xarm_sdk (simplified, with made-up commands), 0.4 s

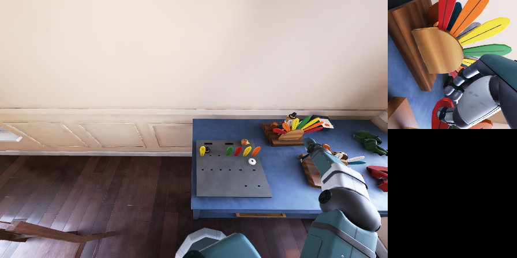R 788 396 159, 63 -16 -76, 39 91 13, 23, tips 15 28 124, 21 65 126, 4 66 125. Base. Head 70 50. Camera -34 245 855, 22 60 -77, 94 -34 0
arm.set_servo_cartesian([788.5, 395.8, 159.1, 170.6, 39.6, 150.9])
arm.set_gripper_position(202)
arm.move_thumb(14.9, 27.7, 124.1)
arm.move_index(21.2, 65.2, 125.6)
arm.move_middle(3.7, 65.8, 125.1)
base.move(0.0, 0.0, 0.0)
head.move(70.0, 50.1)

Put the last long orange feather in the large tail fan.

arm.set_servo_cartesian([712.8, 430.5, 175.6, 170.1, 36.6, 153.4])
arm.set_gripper_position(201)
arm.move_thumb(14.8, 27.9, 124.1)
arm.move_index(21.2, 65.9, 125.5)
arm.move_middle(3.7, 65.9, 125.1)
